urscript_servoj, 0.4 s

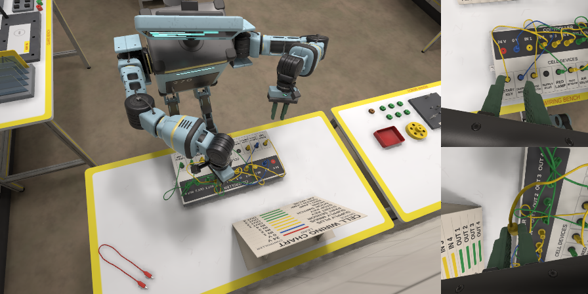R joints 133 4 -95 52 -82 92 -60, 645 -46 226, 13 -2 -99, -95 -30 -11, 12. L joints 136 65 -81 123 -86 87 -140, 474 266 282, 40 -15 -90, -34 -94 0, 28. Torso joints 384. Base. Camera 912 -181 1056, -42 20 -88, 31 95 7
servoj([2.3222, 0.0757, -1.6623, 0.9112, -1.4398, 1.6001, -1.0439]) # right
rq_move(228) # right
servoj([2.3804, 1.1286, -1.4069, 2.1413, -1.4945, 1.5251, -2.4515]) # left
rq_move(191) # left
set_torso([0.384])
set_base([0.000, 0.000, 0.0000])

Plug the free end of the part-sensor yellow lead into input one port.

servoj([2.3389, 0.0267, -1.6851, 0.9194, -1.4804, 1.6271, -1.2665]) # right
rq_move(255) # right
